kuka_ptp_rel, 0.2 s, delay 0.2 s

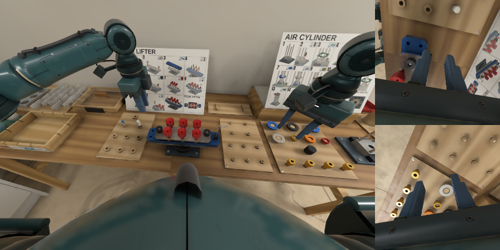R joints 119 76 -108 126 102 -94 99, 344 -311 164, 0 0 -100, 77 64 0, 43. L joints 89 39 -77 101 92 -102 -33, 457 157 163, 0 0 -100, 99 -10 0, 25. Torso joints 319. Base. Head 0 49. Camera 107 0 456, 66 0 -75, 0 -100 0

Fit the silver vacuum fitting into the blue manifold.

L: PTP_REL {A1 -0.31, A2 4.21, A3 0.29, A4 -3.48, A5 -0.80, A6 -0.02, A7 -7.57}
